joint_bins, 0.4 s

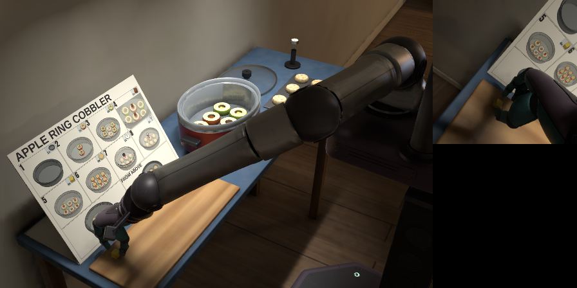R joints -82 84 -48 58 26 30 53, 465 547 41, 0 0 -100, 99 12 0, 15, tips 15 26 124, 15 68 125, 7 44 74, -10 40 66, -21 39 59. Torso joints 779. Base. Camera -172 1027 890, 47 -66 -59, -82 -57 -2

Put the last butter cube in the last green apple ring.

129 132 127 124 128 130 132 38 128 128 128 128 128 128 128 128 128 128 128 128 128 128 128 128 128 128 128
